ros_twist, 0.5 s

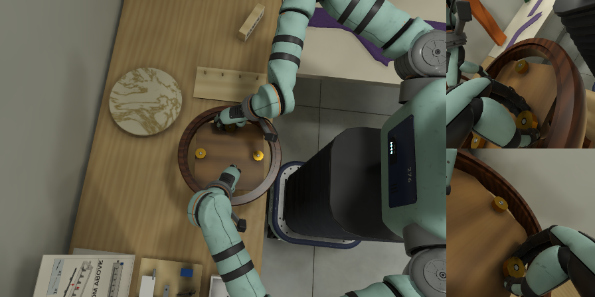R 482 -95 985, 0 0 -100, 100 5 0, 22, tips 11 22 104, 19 56 105, 5 55 105. L 466 61 986, 1 0 -100, 29 96 0, 22, tips 13 -20 104, 20 -54 105, 6 -55 105. Base. Camera 484 191 1841, 1 -25 -97, -99 -11 2

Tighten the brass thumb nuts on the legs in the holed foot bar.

right_twist: {linear: {x: 0.001, y: 0.001, z: 0.000}, angular: {x: 0.01, y: 0.01, z: 0.82}}
right_gripper: {position: 0.027}
right_thumb: {thumb_x: -0.012, thumb_y: -0.033, thumb_z: 0.008}
right_index: {index_x: 0.002, index_y: 0.015, index_z: 0.003}
right_middle: {middle_x: 0.000, middle_y: 0.017, middle_z: 0.004}
left_twist: {linear: {x: 0.001, y: 0.001, z: -0.001}, angular: {x: 0.00, y: 0.00, z: 0.82}}
left_gripper: {position: 0.028}
left_thumb: {thumb_x: 0.003, thumb_y: 0.034, thumb_z: 0.007}
left_index: {index_x: 0.000, index_y: -0.013, index_z: 0.002}
left_middle: {middle_x: 0.000, middle_y: -0.014, middle_z: 0.003}
cmd_vel: {linear: {x: 0.000, y: 0.000}, angular: {z: 0.000}}
